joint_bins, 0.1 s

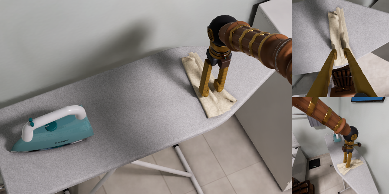R joints 2 25 103 0 52 -1, 821 -35 933, 1 0 -100, -3 -100 0, 32. Camera 59 565 2385, 48 -22 -85, -41 -91 0

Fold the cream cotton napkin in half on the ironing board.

128 128 128 128 128 128 58
